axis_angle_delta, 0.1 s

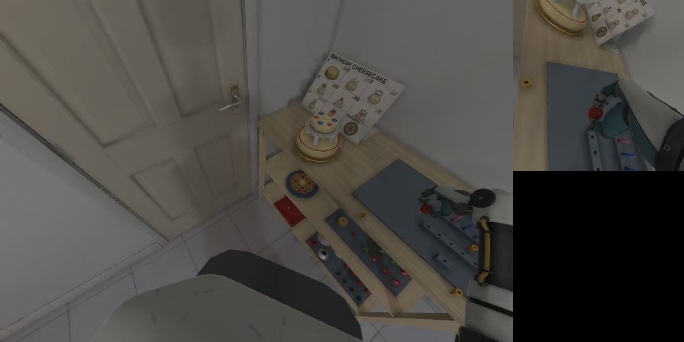R 520 -400 120, 0 0 -100, 94 33 0, 23, tips 15 26 124, 24 64 125, 6 65 125, -10 40 60, -21 40 54. Base. Camera 59 21 696, 55 22 -80, 37 -93 0

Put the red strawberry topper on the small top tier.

position: 3.8 3.3 2.7; rotation: -0.03 -0.01 -1.00 5.8; gripper: 0.9; thumb: 0.1 1.3 -0.3; index: -0.1 -0.7 -0.2; middle: 0.0 -0.6 -0.2; ring: 0.0 0.1 -0.2; little: 0.0 0.1 -0.2
